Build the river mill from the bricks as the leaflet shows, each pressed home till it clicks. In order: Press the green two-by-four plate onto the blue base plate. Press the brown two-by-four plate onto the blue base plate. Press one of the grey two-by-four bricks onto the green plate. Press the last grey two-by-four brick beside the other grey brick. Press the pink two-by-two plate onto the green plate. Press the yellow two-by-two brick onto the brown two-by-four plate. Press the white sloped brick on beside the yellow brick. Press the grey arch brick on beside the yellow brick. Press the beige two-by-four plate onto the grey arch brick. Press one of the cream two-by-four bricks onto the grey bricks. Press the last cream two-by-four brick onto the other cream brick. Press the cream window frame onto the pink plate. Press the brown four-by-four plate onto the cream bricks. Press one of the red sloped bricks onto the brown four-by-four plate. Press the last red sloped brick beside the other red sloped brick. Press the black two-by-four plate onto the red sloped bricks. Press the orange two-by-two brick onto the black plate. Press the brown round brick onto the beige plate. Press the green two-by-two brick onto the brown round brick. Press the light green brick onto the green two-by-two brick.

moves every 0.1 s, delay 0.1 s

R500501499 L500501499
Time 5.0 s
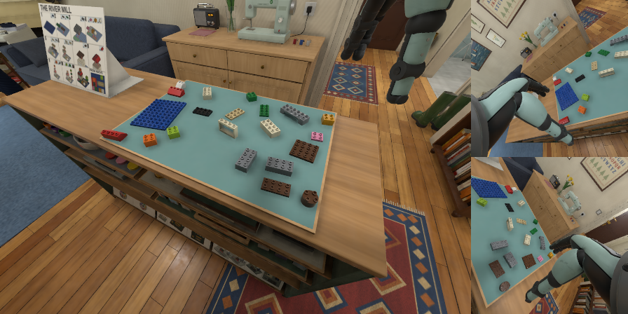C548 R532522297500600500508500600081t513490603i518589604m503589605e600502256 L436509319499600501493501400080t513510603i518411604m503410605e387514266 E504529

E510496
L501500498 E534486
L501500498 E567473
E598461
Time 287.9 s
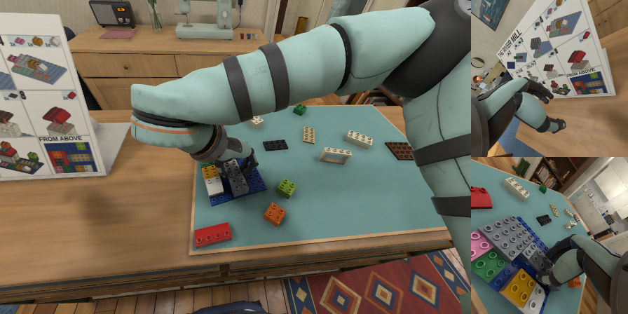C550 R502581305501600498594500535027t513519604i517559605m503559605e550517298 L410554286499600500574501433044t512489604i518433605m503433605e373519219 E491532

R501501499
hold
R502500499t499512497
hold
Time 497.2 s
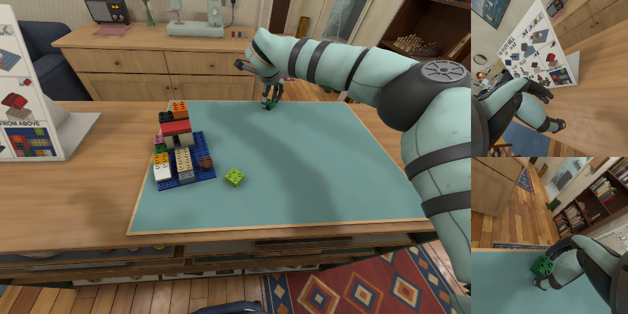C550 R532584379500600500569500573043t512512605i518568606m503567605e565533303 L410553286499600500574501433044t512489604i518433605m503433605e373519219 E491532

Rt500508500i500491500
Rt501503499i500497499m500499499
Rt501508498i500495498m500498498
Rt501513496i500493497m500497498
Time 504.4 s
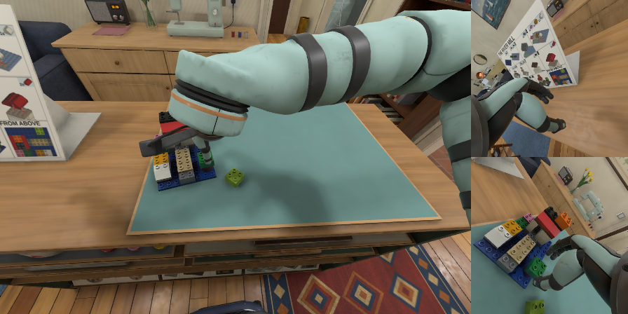C550 R487572312504600499470502595048t513509604i518569605m504569605e566519299 L410553286499600500574501433044t512489604i518433605m503433605e373519219 E491532

hold
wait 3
R501499500
hold
hold
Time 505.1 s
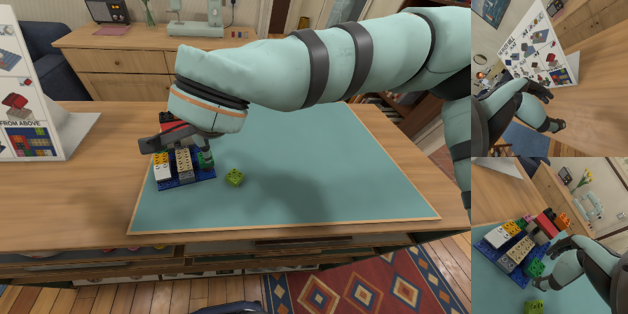C550 R487572312504600499470502595048t513509604i518569605m504569605e566518299 L410553286499600500574501433044t512489604i518433605m503433605e373519219 E491532

hold
R502499499500502500500
R504498498500504500500
R506498497501506501500
R507498497501509501500
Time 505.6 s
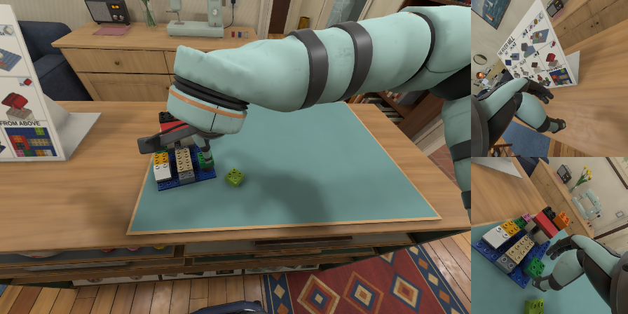C550 R487572312504600499473502596048t513509604i518569605m504569605e566518298 L410553286499600500574501433044t512489604i518433605m503433605e373519219 E491532

R509498496500511501500
R510498496500513501500
R511498495501515501500
R511498494501515501500
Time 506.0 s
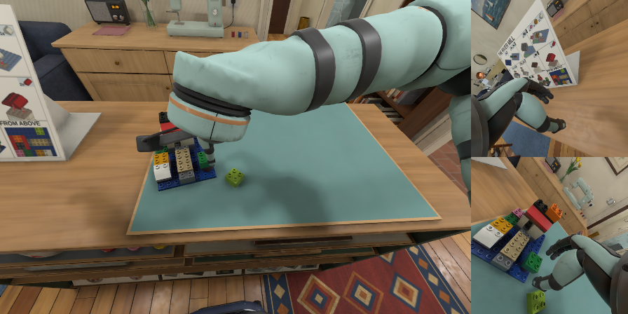C550 R490571311502600499486501599048t513509604i518569605m504569605e566516298 L410553286499600500574501433044t512489604i518433605m503433605e373519219 E491532

R511498495500515501500
R511498495500516501500
R510499495500516501500
R510499495500515500500
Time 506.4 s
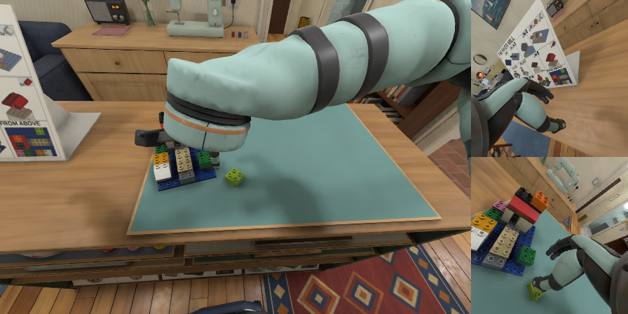C550 R495571309500600499513501599048t513509604i518569605m504569605e565513296 L410553286499600500574501433044t512489604i518433605m503433605e373519219 E491532

R510500495500515500500
R509501495500515500500e494503502
R509502495500515500500
R509502495500516500500
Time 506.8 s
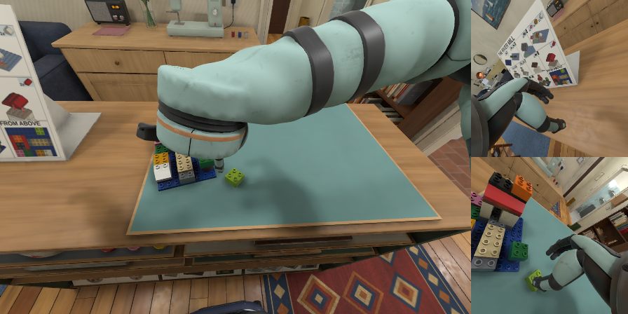C550 R498572307499600500535501594048t513509604i518569605m504569605e563513296 L410554286499600500574501433044t512489604i518433605m503433605e373519219 E491532

R509502496500515499500
R508503496500514499500
R507507496500512500500
R506513497500509500500
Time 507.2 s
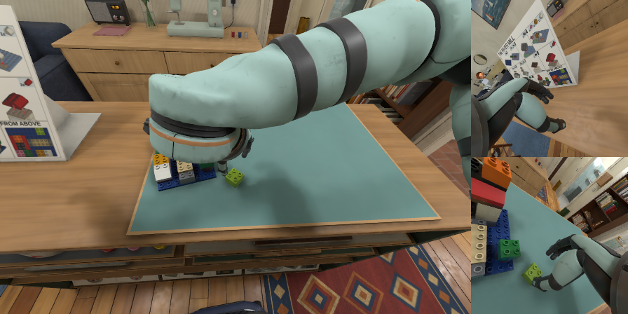C550 R502574305500600500556500583048t513509604i518569605m504569605e560512296 L410554286499600500574501433044t512489604i518433605m503433605e373519219 E491532

R504517498
R502518499500501500500
R501515499
R501511499
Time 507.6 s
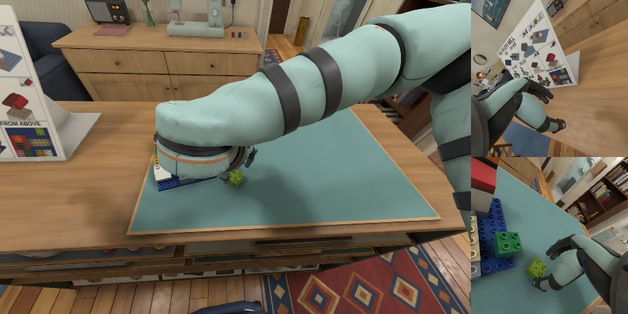C550 R503581305500600500563500578048t513509604i518569605m504569605e559517298 L410554286499600500574501433044t512489604i518433605m503433605e373519219 E491532

R501506499
hold
R501499499
hold
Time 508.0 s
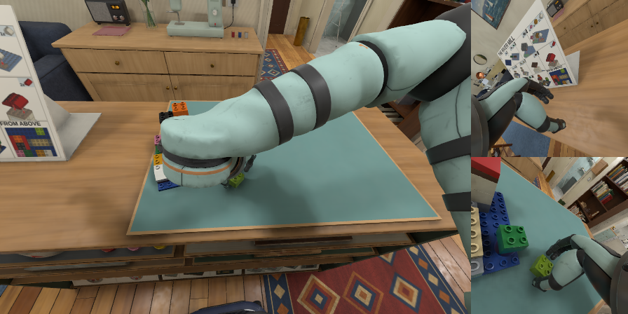C550 R503584305499600500562500578048t513509604i518569605m504569605e558519299 L410554286499600500574501433044t512489604i518433605m503433605e373519219 E491532

hold
R501500499t500507500i500494500m500495500
R500500499t500512500i500489500m500489500
Rt500513500i500488500m500488500
R501499499t500511500i500489500m500489500
Rt500501500i500499500m500501500
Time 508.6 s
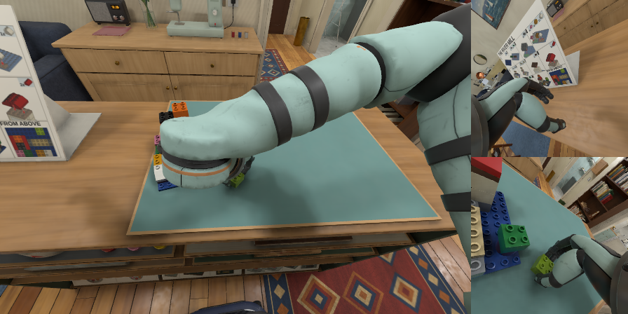C550 R503585305500600500562501578031t513518604i518561605m504561605e558519300 L410554286499600500574501433044t512489604i518433605m503433605e373519219 E491532

Rt500506499i500497499m500501499
Rt501511497i500494498m500499499
Rt501512497m500497499
Rt501513497i499491498m500495499
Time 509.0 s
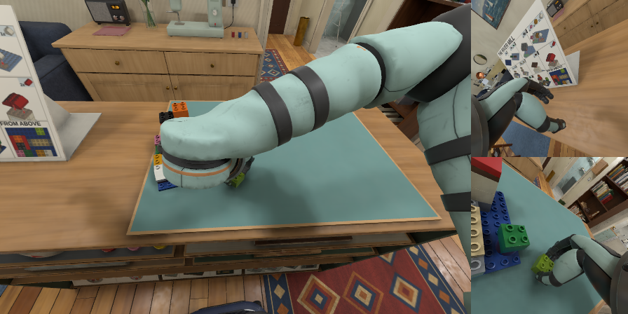C550 R503585305499600500562501578028t513520604i518559605m504561605e558519300 L410554286499600500574501433044t512489604i518433605m503433605e373519219 E491532

Ri499490498
R501498499m500495499
R501494499
R501488499
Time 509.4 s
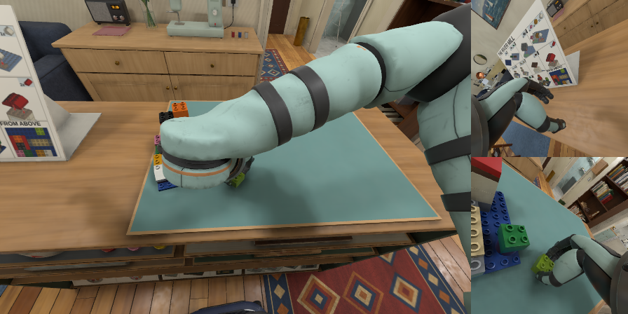C550 R503585305500600500562501578027t513520604i517559605m503560605e558519299 L410554286499600500574501433044t512489604i518433605m503433605e373519219 E491532

R501481499500499500500
R501476499500497500500
R500477500500492500500
R499480500500488500500
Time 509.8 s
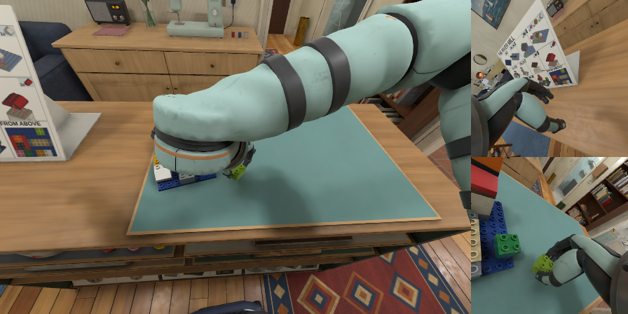C550 R503577305500600500559501580027t513520604i517559605m503559605e559514297 L410554286499600500574501433044t512489604i518433605m503433605e373519219 E491532

R499482501500486500500e511496497
R498484501500485500500
R496488501500484500500
R493492502500484500500
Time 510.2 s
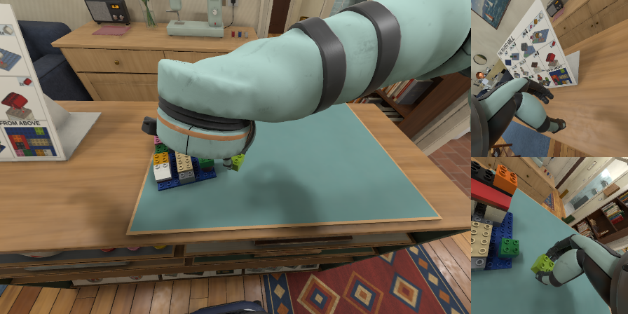C550 R501569305500600499540501591027t513520604i517559605m503559605e564511295 L410553286499600500574501433044t512489604i518433605m503433605e373519219 E491532

R492494503500485501500
R492495503500485501500
R492495503501484500500
R491495503501484500500
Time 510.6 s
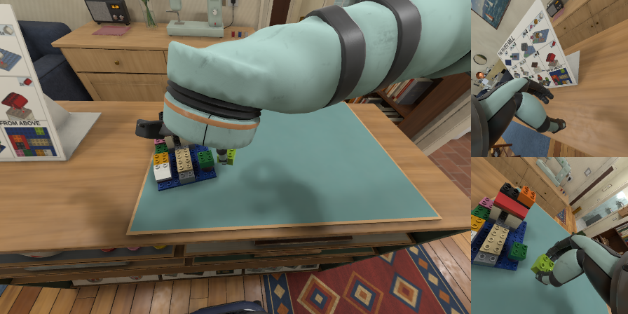C550 R498567307500600499517501598027t513520604i517559605m503559605e567511295 L410553286499600500574501433044t512489604i518433605m503433605e373519219 E491532

R490496504500485501500
R490497505500485501500
R489498505500485500500
R488499504500486500500
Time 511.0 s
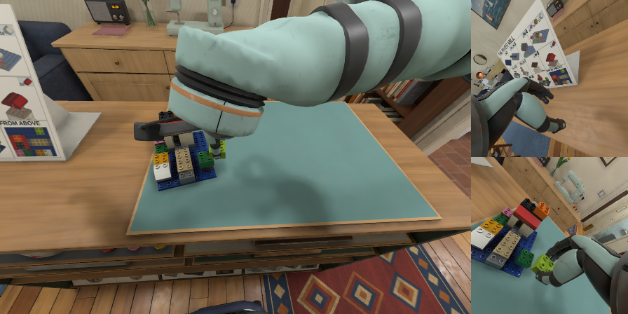C550 R493566309500600500494500600027t513520604i517559605m503559605e568513296 L410553286499600500574501433044t512489604i518433605m503433605e373519219 E491532

R489499504500487501500
R491500504500488501500
R494503503500491501500
R495505502500494501500
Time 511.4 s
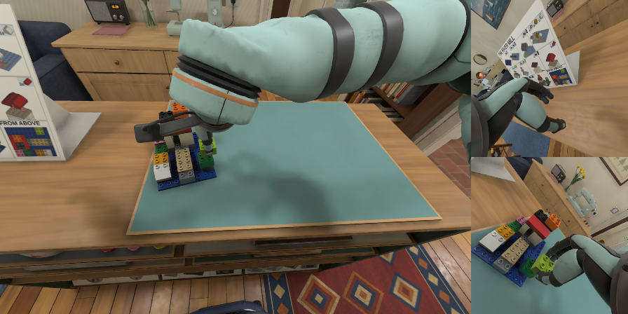C550 R488567311500600499475501597027t513520604i517559605m503559605e568516297 L410553286499600500574501433044t512489604i518433605m503433605e373519219 E491532

R497507501500496500500
R499509500
R501506500
hold
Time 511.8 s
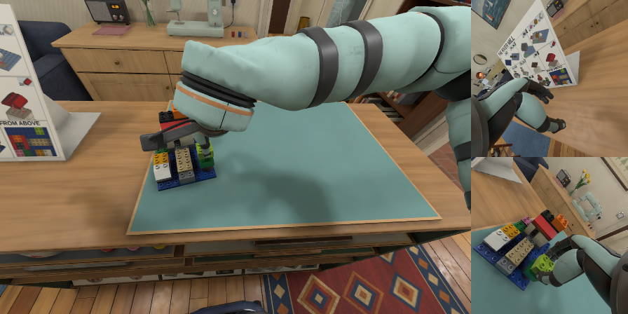C550 R486571312500600499470501595027t513520604i517559605m503559605e568518298 L410553286499600500574501433044t512489604i518433605m503433605e373519219 E491532

hold
hold
R501500499501500501500
R501502499
R501502499
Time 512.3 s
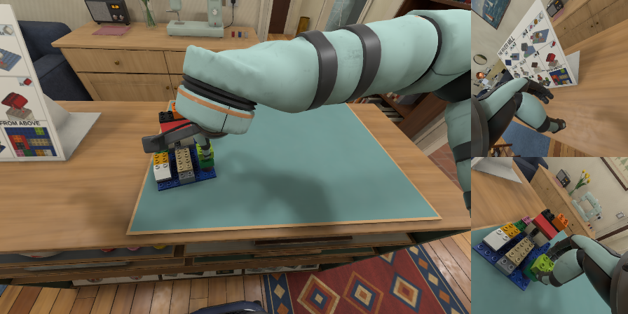C550 R486571312500600500470500595027t513520604i517559605m503559605e568519299 L410553286499600500574501433044t512489604i518433605m503433605e373519219 E491532

R501502499500499501500
R501502499
R501502499
hold
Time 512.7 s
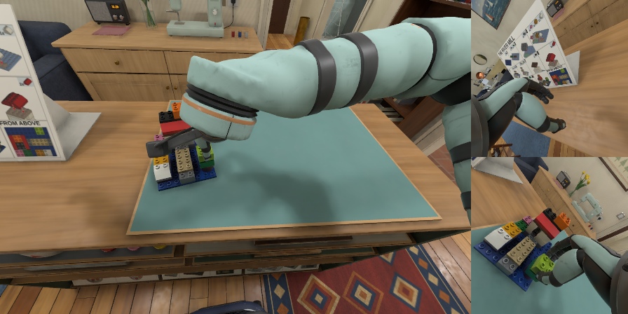C550 R486573312499600500469500595027t513520604i517559605m503559605e569520299 L410553286499600500574501433044t512489604i518433605m503433605e373519219 E491532

R502501499
hold
hold
R502502499t500516496i500489497m500495499
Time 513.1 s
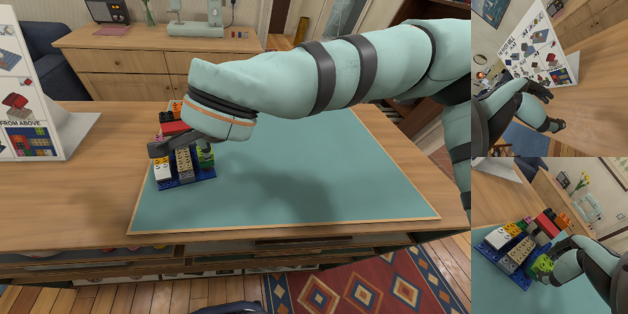C550 R486573312498600500469499595027t513520604i517559605m503559605e569520299 L410553286499600500574501433044t512489604i518433605m503433605e373519219 E491532

Rt501525492i500483495m500492498
R502504499t502528490i500481494m500491497
R501505499t502528490i499480494m500490497
R501505499i499480493
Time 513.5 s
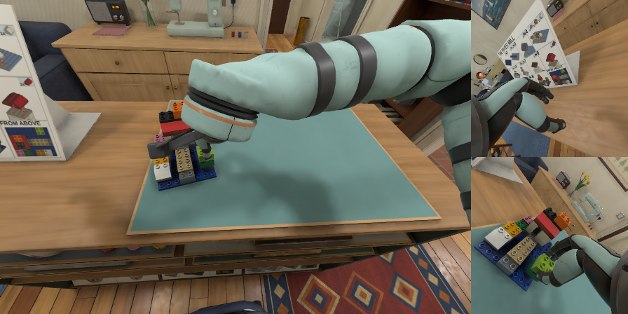C550 R487574312498600500469499595026t513520604i518559605m503559605e569521299 L410553286499600500574501433044t512489604i518433605m503433605e373519219 E491532

R501504499
R501505499e499508503
R502506499500500500500
hold
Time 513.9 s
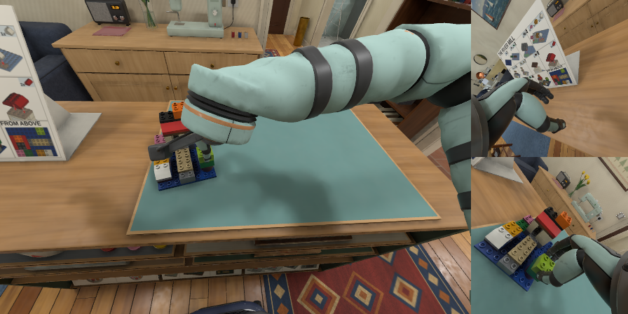C550 R486574313498600500470499595026t513520604i518558605m503559605e568522300 L410554287499600500574501433044t512489604i518433605m503433605e373519220 E491532

R502506499
hold
hold
R502502500t501515496i499490497m500495498
R502499500t499500500i500499500m500499500
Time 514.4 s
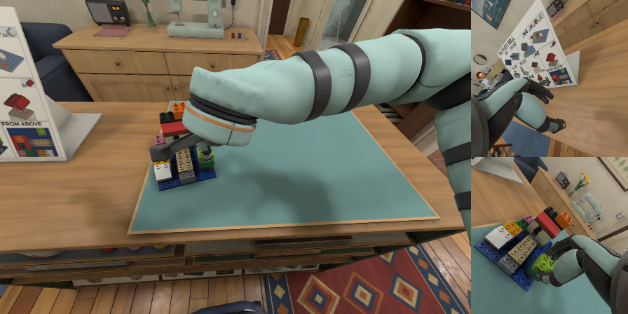C550 R486575313498600501470499595026t513520604i519558605m503559605e569522300 L410554287499600500574501433044t512489604i518433605m503433605e373519220 E491532

R502499499t500499500i500501500m500501500
R502498499t500499500i500502500m500502500
R501494499t500499500i500502500m500503500
R501491499t500498500i500503500m500503500
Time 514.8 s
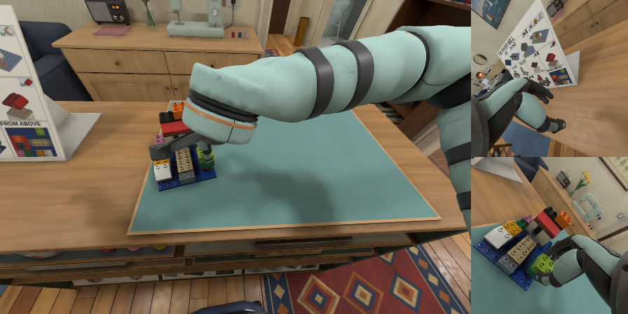C550 R487574312499600500470499595031t513518604i519560605m503561605e569522300 L410554286499600500574501433044t512489604i518433605m503433605e373519219 E491532

R501488498t500491500i500508500m500508500
R501486498t500491500i500508500
R502487499t500493500i499506500
R502488500
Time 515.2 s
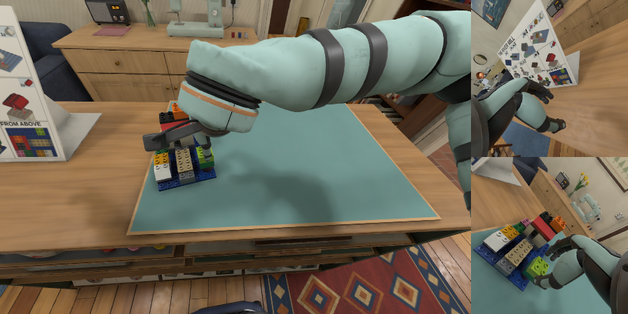C550 R487569312498600500469499595045t513510604i519568605m503568605e569519299 L410554286499600500574501433044t512489604i518433605m503433605e373519219 E491532

hold
R501497499
hold
hold
R505497499500501500500t500498500i500503500m501503500 Lt501502500i500498500m500497500
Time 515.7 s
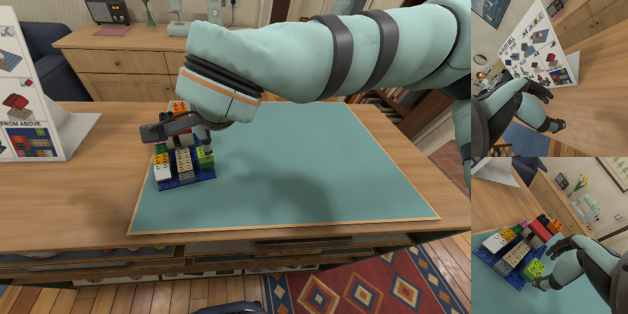C550 R487567312498600500470499595048t513509604i518569605m503569605e569518298 L410554286499600500574501433044t512489604i518433605m503433605e373519219 E491532

R511495498500502500500t500493500i500508500m501508500 Lt501507500i500492500m500492500
R517492497500503500500t500487500i500514500m500514500 Lt501513500i500487500m500487500
R522489497500504499500t500484499i500516499m500517500 Lt500516500i500483500m500483500
R528486497499505499500t500486499i500512499m500514500 Lt500516499i500485499m500484500
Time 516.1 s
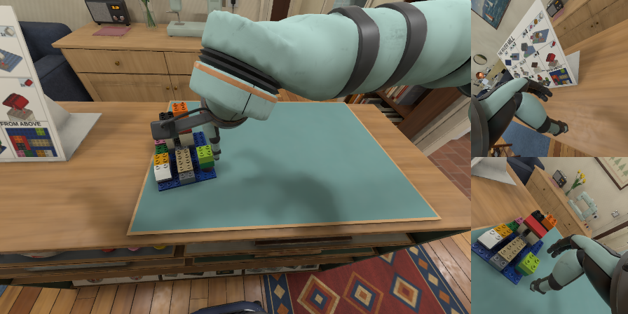C550 R492565312499600500473499596067t513500605i518579606m503579605e573517297 L410554286499600500574501433062t513498605i518423606m503423605e373519219 E491532

R533485498499507499500i500507499m500508500
R537485500500510499500
R539486501500512500500
R538486501499513500500
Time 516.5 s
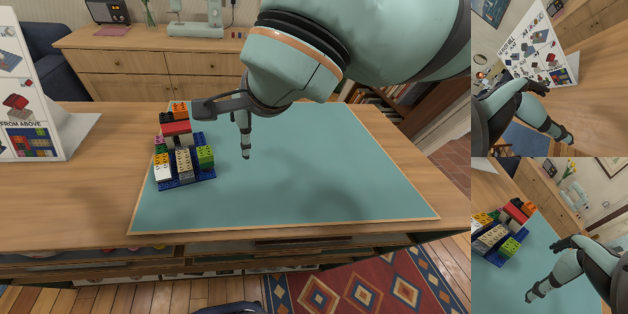C550 R506559312499600500485500599081t513489603i518589604m503590605e584513291 L410554286499600500574501433080t513510603i518411604m503410605e373519219 E491532

R538485501499513499500
R538485501500513499500
R537485501500513499500
R535487501500512499500
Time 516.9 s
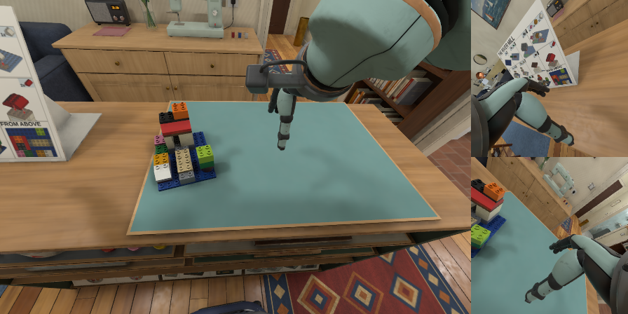C550 R523553312499600500504500600081t513489603i518588605m503590605e596511283 L410554286499600500574501433080t513511603i518411604m503410605e373519219 E491532

R532488501500510500500
R528490501500509500500
R524492501500508499500
R519493500500506499500
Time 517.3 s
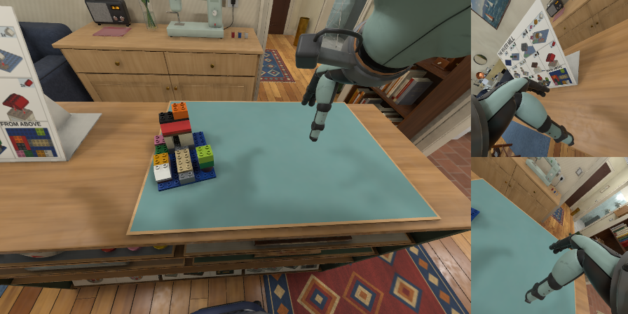C550 R536549313499600500519500598081t513489603i518588605m503590605e605511276 L410554286499600500574501433080t513511603i518411604m503410605e373519219 E491532

R514494500500505499500
R509496500
R505497499500501500500
R503498499500501500500
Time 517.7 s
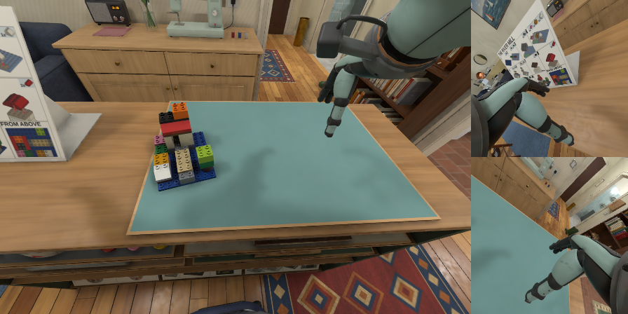C550 R541547313499600500525500597081t513489603i518588605m503590605e608511272 L410554286499600500574501433080t513511603i518411604m503410605e373519219 E491532

hold
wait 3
R500499498 L500498499
L500497498
hold
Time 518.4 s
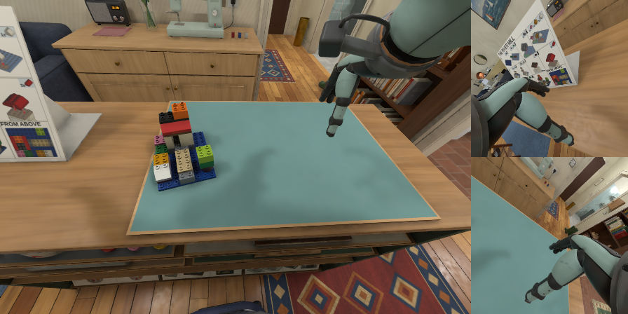C550 R541547313500600500526500597081t513489603i518588605m503590605e608511272 L410554287499600500574501433080t513511603i518411604m503410605e373519219 E491532

R500498499
hold
hold
hold
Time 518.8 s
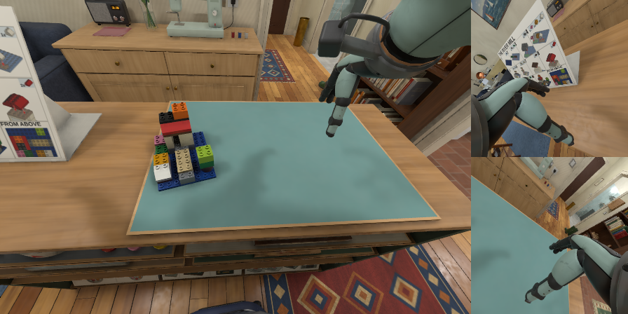C550 R541547313500600500526501597081t513489603i518588605m503590605e608511272 L410553286499600500574501433080t513511603i518411604m503410605e373519219 E491532

hold
hold
hold
hold
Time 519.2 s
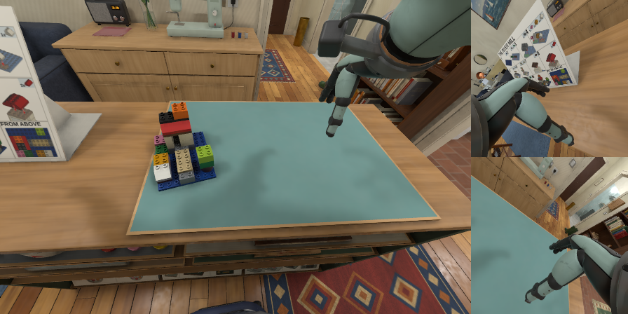C550 R541547313500600500526501597081t513489603i518588605m503590605e608511272 L410553286499600500574501433080t513511603i518411604m503410605e373519219 E491532

hold
hold
hold
hold
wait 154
done
